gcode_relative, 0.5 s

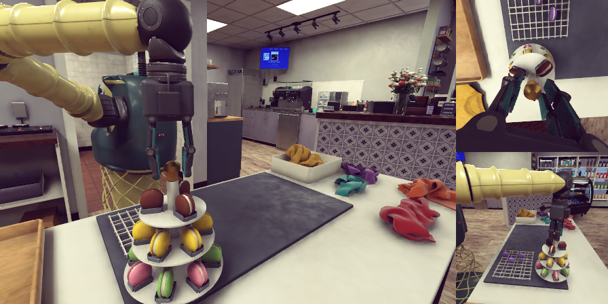R 853 -357 1057, 0 0 -100, 50 86 0, 41. Camera 1190 -568 1180, -66 71 -24, 73 68 2

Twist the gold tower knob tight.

G91 G1 X-0.1 Y0.3 Z-0.4 A-0.4 B-0.2 C0.2 S0.9
